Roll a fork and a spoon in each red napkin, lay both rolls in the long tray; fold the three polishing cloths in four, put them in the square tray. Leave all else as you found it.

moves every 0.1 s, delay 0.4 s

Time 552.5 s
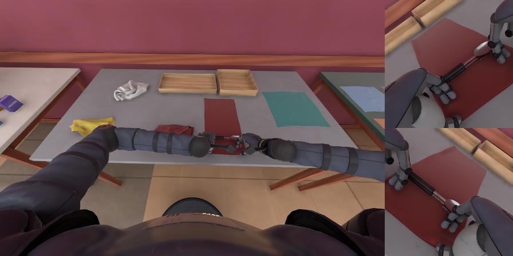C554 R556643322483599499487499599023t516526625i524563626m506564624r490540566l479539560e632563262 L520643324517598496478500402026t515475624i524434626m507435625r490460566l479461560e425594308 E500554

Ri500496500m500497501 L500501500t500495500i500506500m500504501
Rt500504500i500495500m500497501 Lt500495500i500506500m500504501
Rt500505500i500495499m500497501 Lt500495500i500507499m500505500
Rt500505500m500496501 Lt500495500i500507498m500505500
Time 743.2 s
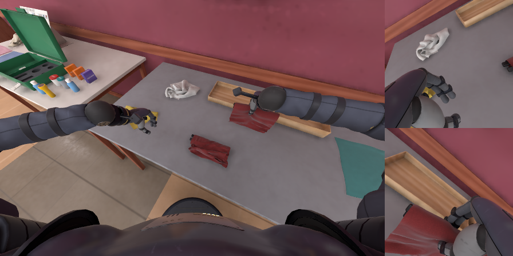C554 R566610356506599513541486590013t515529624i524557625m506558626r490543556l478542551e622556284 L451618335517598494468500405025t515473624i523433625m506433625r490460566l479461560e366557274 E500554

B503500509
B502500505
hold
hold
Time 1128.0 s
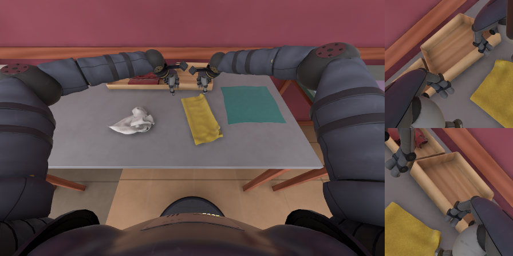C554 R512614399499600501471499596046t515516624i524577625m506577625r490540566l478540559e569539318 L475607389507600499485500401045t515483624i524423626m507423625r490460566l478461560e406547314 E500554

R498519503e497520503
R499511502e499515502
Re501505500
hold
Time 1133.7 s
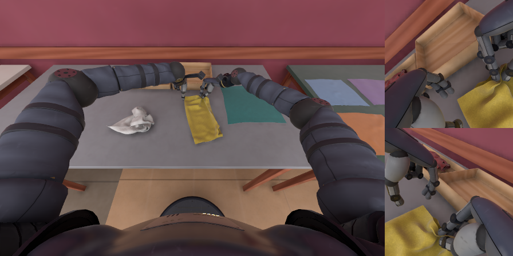C554 R512623396456589489446483582000t515536625i524548625m507550625r490542556l478542551e582572313 L486619393500600500499500400045t515483624i524423626m507423625r490460566l478461560e423553319 E500554

L504503501500502500500
L508507503500504500500e507502501
L509508504500506500500e509502502
L509507503501506500500
L505505502
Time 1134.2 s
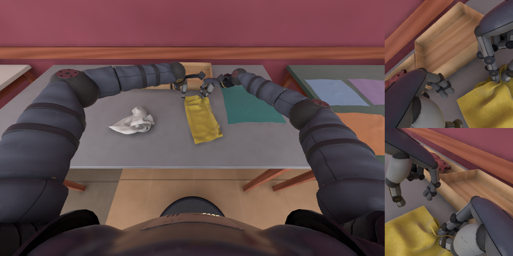C554 R512623396456589489446483582000t515536625i524548625m507550625r490543556l478542551e582572313 L486619394500600501499501400045t515483624i524423626m507423625r490460566l478461560e423553319 E500554

hold
hold
hold
L500503500
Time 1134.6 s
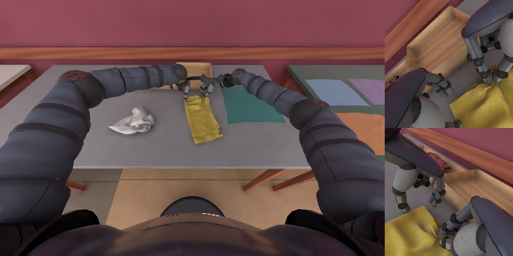C554 R512623396456589489446483582000t515536625i524548625m507550625r490543556l478542551e582572313 L490622395500600501492501400045t515483624i524423626m507423625r490460566l478461560e426555320 E500554

L500507500
L501511500
L501512500
L501509499
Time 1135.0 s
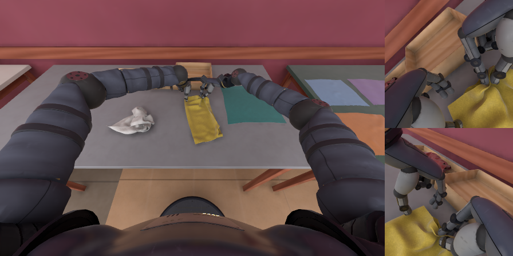C554 R512623396456589489446483582000t515536625i524548625m507550625r490543556l478542551e582572313 L490623395500600501491501400045t515483624i524423626m507423625r490460566l478461560e427555320 E500554

L501506500
L500503500
hold
hold
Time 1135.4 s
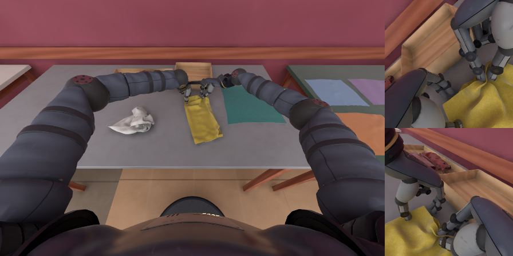C554 R512623396456589489446483582000t515536625i524548625m507550625r490543556l478542551e582572313 L490628395500600501491501400045t515483624i524423626m507423625r490460566l478461560e428558320 E500554

L499503499t501496501i500505500m500505500
L499503497t501495501i500506500
L499503496t501495500i500506500m500505500
L499503496t501495500i500506500m500505500
L500504497t500495500i500506500m500505500
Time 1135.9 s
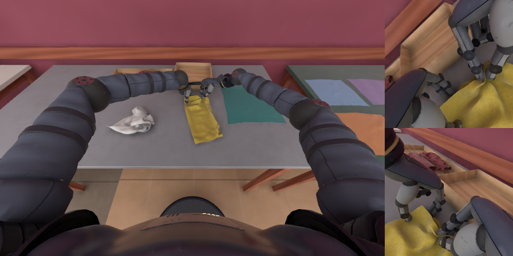C554 R512623396456589489446483582000t515536625i524548625m507550625r490543556l478542551e582572313 L491628396500600501491501400045t514483624i524423626m507423625r490460566l478461560e428558320 E500554

R500500501 L500503497i500506500m500506500
L499503496t501495500i500506500m500506500
L499503496t501495500i500506500m500506500
Lt501496500i500506500m500506500
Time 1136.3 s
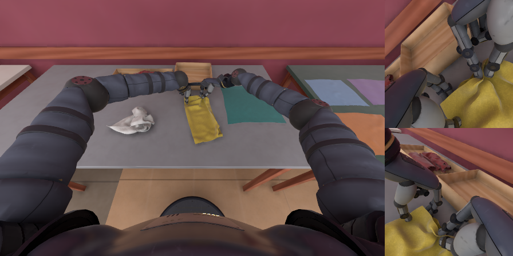C554 R512623396456589489446483582000t515536625i524548625m507550625r490543556l478542551e582572313 L491628394500600501491501400032t515477624i524430626m507429626r490460566l478461560e427558320 E500554

Lt501496500i500506500m500506500
Lt501496500i500507500m500506500
Lt501495500i500507500m500506500
Lt501495500i499507499m500506499
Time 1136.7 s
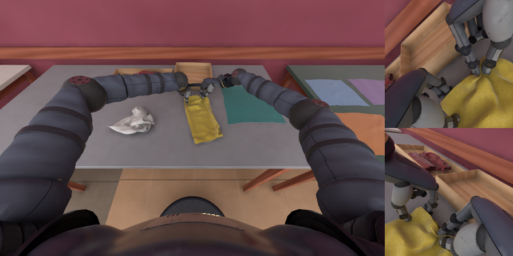C554 R512623396456589489446483582000t515536625i524548625m507550625r490543556l478542551e582572313 L491628393501600501491501400019t514471624i524438626m507437626r490460566l478461560e426558320 E500554

Lt500494500i499508498m500506499
Lt500494500m500506500
Lt500498500m500505500
L499504500499500501500t501494498m499502499
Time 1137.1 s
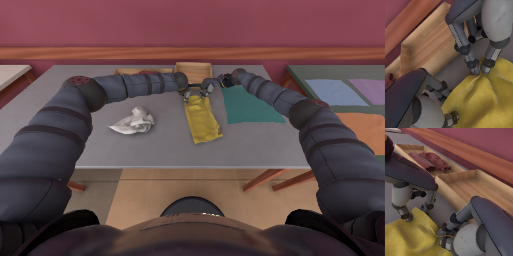C554 R512622397456589489446483582000t515536625i524548625m507550625r490543556l478542551e582572313 L491628392501600501491501400008t515468625i524446626m507444626r490460566l478461560e426558320 E500554

Lt501488497i498506498m499504497r500500499l501500498
L499504500500500500500t501485495i497507497m499506496r500500497
Ll501500497
Lt502486496r500500497
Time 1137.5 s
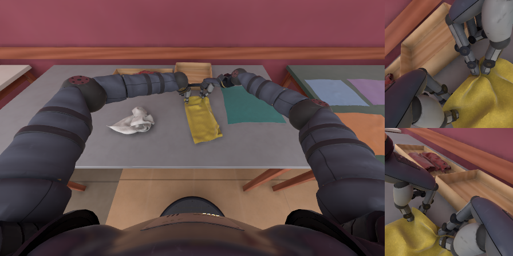C554 R512622397456589489446483582000t515536625i524548625m507550625r490543556l478542551e582572313 L491628393501600501491502400001t515466625i525450626m507450626r490460566l478461560e426558320 E500554

Lr500500497l501500498
R500498499499501499500 L498500499500500498500m499506497l501500498
R501493495499503498500 L498494497501500495500i498508497r500500497l500500498
R502488491500504497500 L498487494502500492500l500500498
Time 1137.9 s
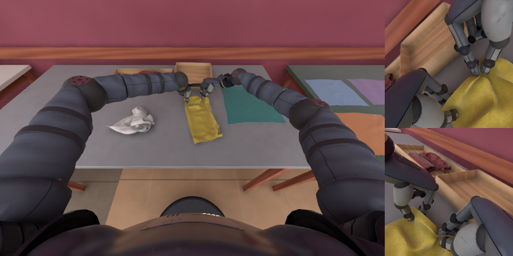C554 R512622397456589489446483582000t515536625i524548625m507550625r490543556l478542551e582572313 L491628392500600501491501400000t514465625i524450626m506450625r490460563l479461557e426558320 E500554

R503485487501503497500e519478496 L499480492502501489500r500499497l500500498e476493494
R504484485502502497500 L500478489503501489500l500499498e475492493
R504484485503501497500 L500480487504501491500
R503485485503500498500 L500482485504500493500r500499499l500499499
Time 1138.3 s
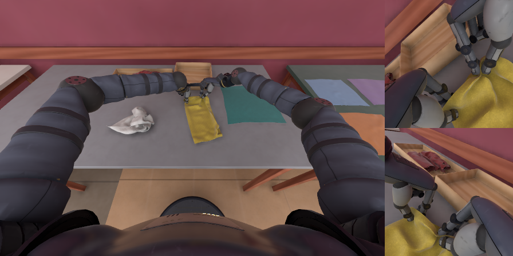C554 R512621395457590489447485583000t515536625i524548625m507550625r490543556l478542551e584570312 L490627391504600501491502400000t514464625i524450626m506450626r490460560l479461555e423558319 E500554

R504485485503500498500 L501483484504500494500l500499499
R504486483503500498500 L501484483504500495500r500499499
R504488482503500499500 L501484483504500496500r500499499l500499499
R505491481503500500500 L502486481504501496500r500499499
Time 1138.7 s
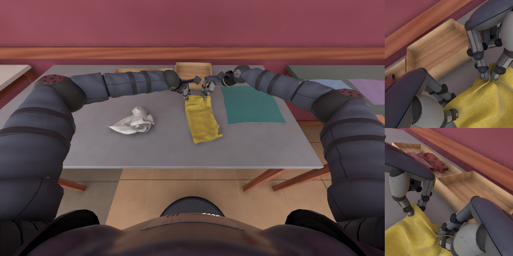C554 R513615390461592494449484585000t515536625i524548625m507550625r490543556l478542551e593560310 L491618387519598506490508401000t514464625i525450626m506450626r490459557l478460552e413555316 E500554

R505493480503499500500 L504489480504501497500r499498499e490498495
R505493480503499500500 L504493478503500499500e492497496
R505494480503500500500e513488489 L504493477503500500500
R505495479504500500500 L504494478504500500500
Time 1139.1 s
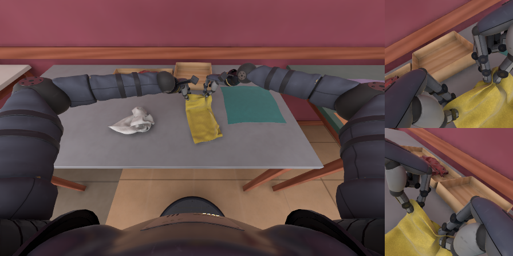C554 R515609382463593499449481584000t515536625i524548625m507550625r490543556l478542551e600554306 L492610380526596513492515402000t515464625i525450626m506450625r490458556l478459551e405555313 E500554

R505496479504500500500 L504494478504500500500
R505499479503500500500 L505496477503501500500e497500498
R505503479503500501500 L505500477504501500500e500502499
R505505479504500501500 L505503477504500500500e502506500
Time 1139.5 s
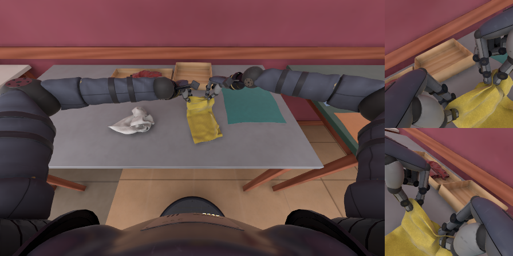C554 R517605374463593504449477583000t515536625i524548625m507550625r490543556l478542551e606548301 L494606371529594518491521403000t515464625i525450626m506450625r490457555l478458551e401554311 E500554

R505506479504500501500 L505506477504500501500e503508501
R505506480503499501500 L506507478504500501500e505508502
R505508481503499501500 L506508478504500501500
R504510481503500501500 L505510478504500501500
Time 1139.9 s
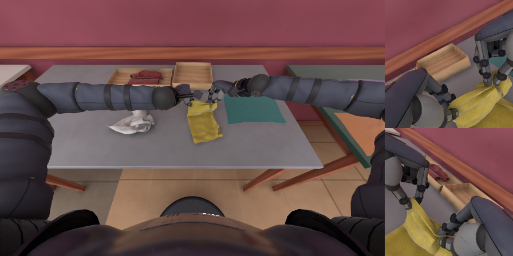C554 R519605365463592509450472582000t515536625i524548625m507550625r490543556l478542551e613549295 L496605361529593524491528404000t515463625i524452625m506450625r489457555l478458551e400555310 E500554

R504512482503500501500 L504513480503500501500
R504512483503500501500 L505513481503500501500
R504513483503500501500 L505513481503500501500e509511503
R503511485 L504511484502500501500
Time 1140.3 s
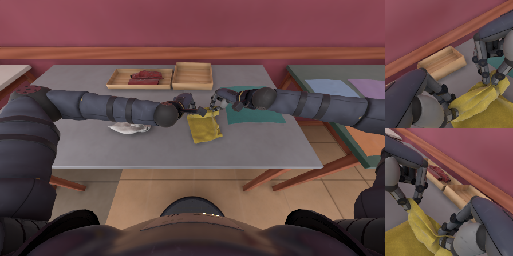C554 R522608356461591514450466579000t515536625i524548625m507550625r490543556l478542551e619555288 L498608351528591530491534406000t515463625i524452625m506450625r489457555l478458551e402560311 E500554

R502507490501500500500 L503508489
R501504495501500500500 L501505494501500500500
R500502498
L500500499
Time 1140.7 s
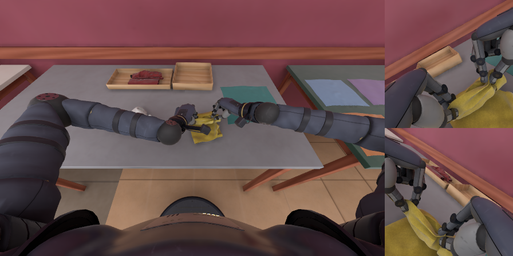C554 R523613348460590519450462578000t515536625i524548625m507550625r490543556l478542551e623563281 L500613342527590535490538408000t515463625i524452625m506450625r489457556l478458551e405565312 E500554

hold
hold
hold
R501502497502500500500 L500502497502500501500
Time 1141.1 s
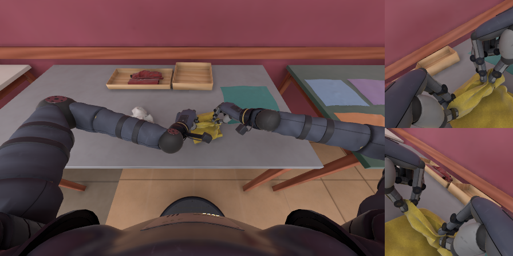C554 R524615345460589520451461577000t515536625i524548625m507550625r490543556l478542551e624565278 L501615339527589536490540409000t515463625i524452625m506450625r489457555l478458551e407568312 E500554

R502505493505500501500 L501505494504500501500
R503506490506500502500 L502507490506500502500
R504508488507500502500 L502508488508500502500
R504509488508500502500 L502509489508500502500
R503510488508500502500 L502510489508500502500
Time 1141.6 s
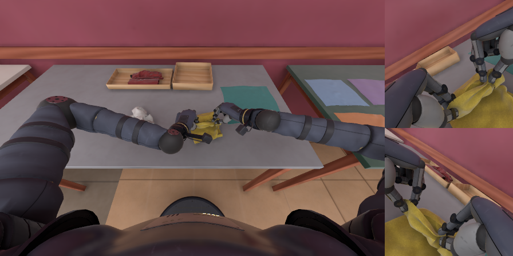C554 R524616345460589521450460577000t515536625i524548625m507550625r490543556l478542551e624566278 L501616339526589537490541409000t515463625i524452625m506450625r489457556l478458551e407568312 E500554

R502511490508500502500 L502511491508500502500e512511501
R502512492507500502500 L502511492507500501500e511509501
R502510495505500501500t501514496 L501509494505500501500
R501507497504500500500 L500506496503500501500
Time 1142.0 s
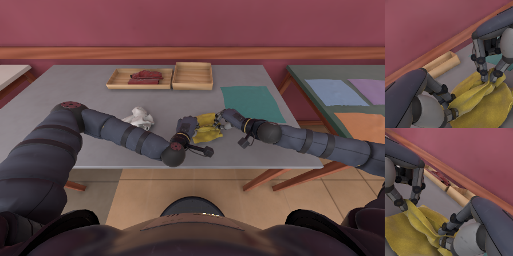C554 R525619340457585530452450572000t515536625i524548625m507550625r490543556l478542551e626574270 L502619334524585546489550414000t515463625i524452625m506450625r489457555l478458551e411574312 E500554

R500503498 L500503499
hold
hold
hold
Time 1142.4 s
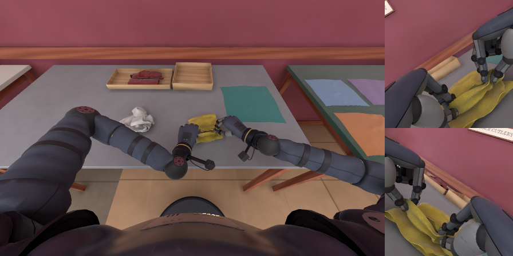C554 R526624337455581539453442567000t515536625i524548625m507550625r490543556l478542551e626582262 L502623331522581555487558420000t515463625i524452625m506450625r489457556l478458551e415579313 E500554

R499499502t501511496i498496498m499496498l500499501 L500498501t501490497i499503499m500503498r500501501l500500501
R498497503t500502498i500506501m500506500r500500503l501498503 L500497503t500499499i500494501m501494500r500502504
R497496503t500491499i500517501m500516500r500496506l501498506 L500496504t500509499i501484501m501484500r500502507l501502504
R497496503t500488499i500517500m500519500r500496507l501498507 L500496504t500514500i501482500m500482500r500502508l501503507
R497496503t500488500i500517499r500499506 L501496504i500483500m500486500l501502506
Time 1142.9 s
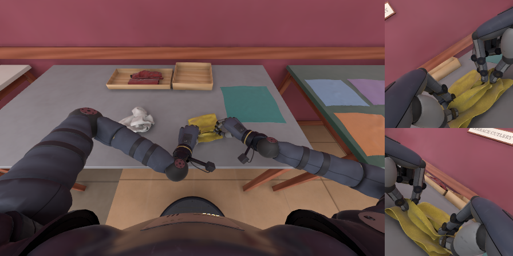C554 R526624336455580540453441565000t515536625i524548625m507550625r490543556l478542551e626583261 L502624331522580556487559420000t515463625i524452625m506450625r489457556l478458551e416579312 E500554

R498496503 L501496504i499492499m500494500
Rr500500502l500500501 L500498502r500500502l501500502
Rr500500501
hold
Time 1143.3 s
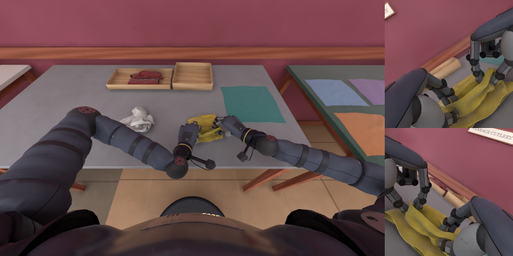C554 R525623338455580540453441566018t515530624i524560626m507564625r490540562l479539557e626583262 L503623332522580556487559420018t515470624i525438626m507436625r490459562l478460555e416578313 E500554

hold
hold
hold
hold
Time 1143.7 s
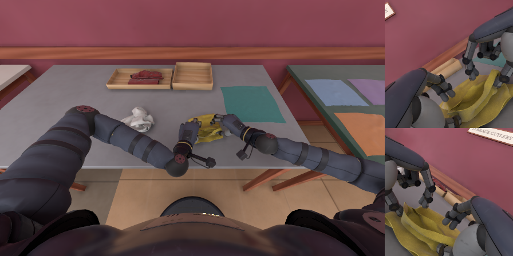C554 R525622339455580540453441566032t515523624i524570626m506570625r490540566l479539559e626582264 L503622333522580556487559420031t515477625i524430625m507430625r490460566l479461559e415578313 E500554

hold
R502499496498500500500 L500499495498500499500
R505498491495500499500 L499498489495500499500
R507497486492500498500 L499497485493500498500e498499500
R509496484490500498500 L500496482491500498500e498498501
R508495484490500497500 L500495482489500498500e498499499
R507493487490500496500 L499493484489500498500
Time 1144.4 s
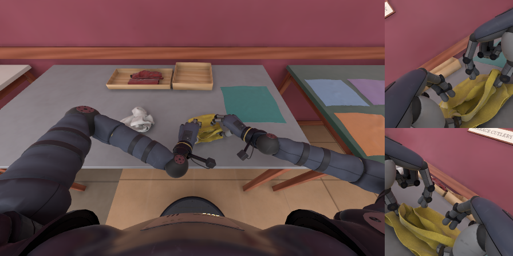C554 R525622337456581538453443567032t515523624i524570626m506570625r490540566l478539559e626581263 L503622332522581554488557419031t515477625i524430625m507430625r490460566l479461560e415578313 E500554

R506487493492501495500 L497487491491499500500
R506482500494501494500 L495482498493498503500
R505480502495501494500 L494480500493498504500
R505481503496501494500 L495481500494499504500e498483505
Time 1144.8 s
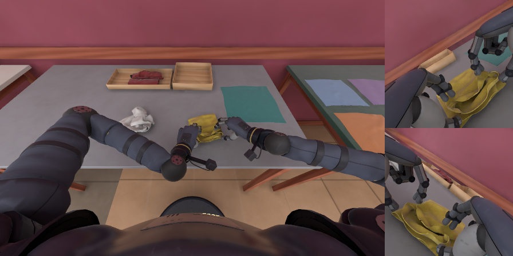C554 R529620330459587526451455574032t515523624i524570626m506570625r490540566l478539559e629572263 L503620324525587542489545411031t515477625i524430625m507430625r490460566l479461560e414578312 E500554

R504485502497501495500 L496485500495499503500
R502490501498501497500 L497490500497499502500
L498495500
R500498500
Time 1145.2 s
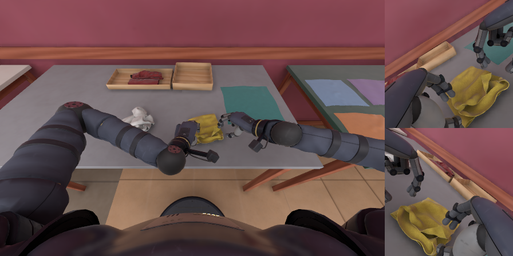C554 R532613329467593519449466579032t515523624i524570626m506570625r490540566l478539559e631563264 L500613322521593532490534407031t515477625i524430625m507430625r490460566l479461560e413574313 E500554

hold
R500500500
Rt500496500i500505500m500504500
R497500504497499497500t500490500i500510500m500510500e497495511
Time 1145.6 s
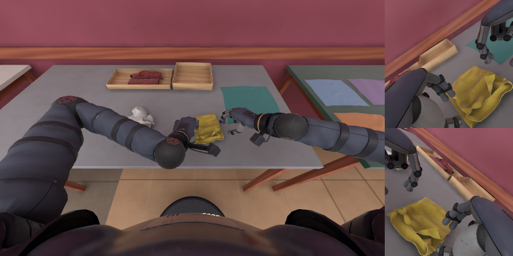C554 R533609330471594517449470580032t515523624i524570626m506570625r490540566l478539559e631560265 L499609322518594528490531405031t515477625i524430625m507430625r490460566l479461560e413570314 E500554

R495500507495499494500
R492500511493498492500
R490501512491498490500
R490501512490497489500
R490500512490497489500
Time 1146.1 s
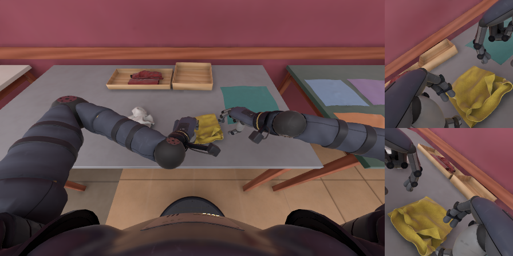C554 R532609331474595514447473581045t515517624i524577626m506577625r490540566l478539559e630560267 L499609322518594529490531405031t515477625i524430625m507430625r490460566l479461560e412570314 E500554

R490500513491498489500
R490501512491498489500
R491506510492498490500
R493513508493498490500
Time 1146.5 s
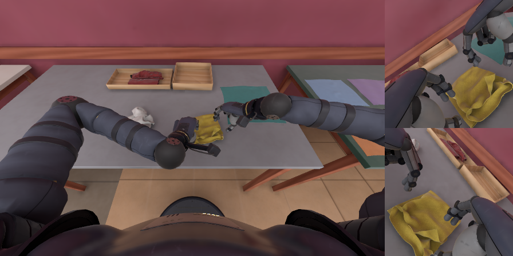C554 R529610335488599500441493581052t515513624i524580626m506580625r490540566l478539559e624557281 L499609322518594529490531405031t515477625i524430625m507430625r490460566l479461560e413570314 E500554

R495520506494499491500e479500520
R496524504495499493500e482501516
R497520503497499495500e487503511
R498512502499500496500e491506507
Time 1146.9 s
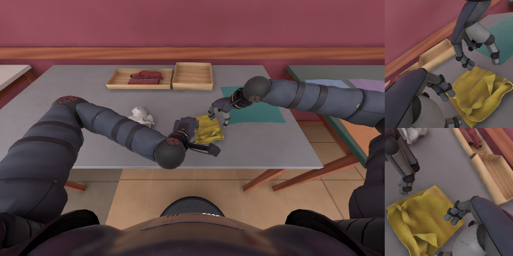C554 R526612340504599486440514578052t515513624i524580626m506580625r490540566l478539559e614554294 L499609322518594529490531405031t515477625i524430625m507430625r490460566l479461560e413570314 E500554

R499506500500500498500e496503503
hold
hold
hold
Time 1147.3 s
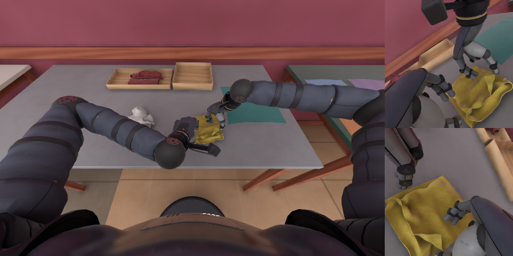C554 R524621341515597479440525576052t515513624i524580626m506580625r490540566l478539559e606554302 L499609322518594529490531405031t515477625i524430625m507430625r490460566l479461560e413570314 E500554

R503499497
R506499493
R508499489
R509500486
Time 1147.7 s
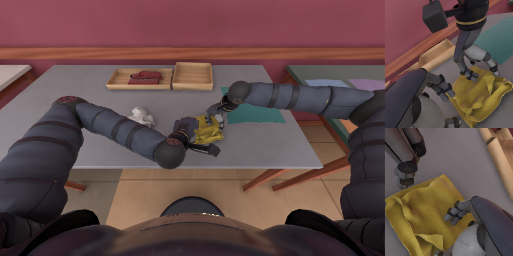C554 R524622341516597479441526576052t515513624i524580626m506580625r490540566l478539559e605555303 L499609322518594529490531405031t515477625i524430625m507430625r490460566l479461560e413570314 E500554

R510500486
R510499486
R510499486
R510499486
